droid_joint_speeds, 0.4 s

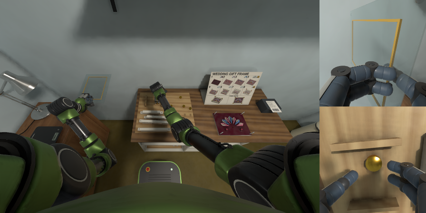R joints -25 34 60 -19 -57 -150, 692 24 864, -1 -1 -100, -100 0 1, 45, tips 0 -32 145, 12 31 146, -12 31 146. L joints 41 10 117 18 -103 -33, 578 486 1060, 93 1 -38, -38 0 -93, 0, tips 0 24 145, 12 19 116, -12 19 116. Torso joints 662. Base. Head 0 57. Camera 120 3 1654, 53 0 -85, 0 -100 0

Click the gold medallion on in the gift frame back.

[0.00, 0.00, -0.02, -0.01, 0.01, 0.01, 0.64, 0.000, 0.000, 0.000, 0.000, 0.000, 0.000, 0.000, 0.000, 0.000, 0.00, 0.00, -0.01, 0.00, 0.00, 0.00, 1.00, 0.000, 0.000, 0.000, 0.000, 0.000, 0.000, 0.000, 0.000, 0.000, 0.000, 0.000, 0.000, 0.000, 0.00, 0.00]
